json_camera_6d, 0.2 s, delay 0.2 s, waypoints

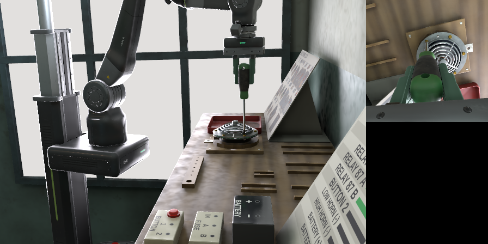R 178 -123 1185, 4 97 23, -95 -4 31, 31. Base. Camera 378, -4 -97 -23
{"arm": {"position": [0.178, -0.123, 1.185], "rotation": [-0.309, 0.232, -0.922, -0.950, -0.038, 0.309], "gripper": 0.031}, "base": [0.000, 0.000, 0.000]}

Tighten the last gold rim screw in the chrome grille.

{"arm": {"position": [0.177, -0.127, 1.184], "rotation": [-0.303, 0.230, -0.925, -0.952, -0.035, 0.303], "gripper": 0.021}, "base": [0.000, 0.000, 0.000]}
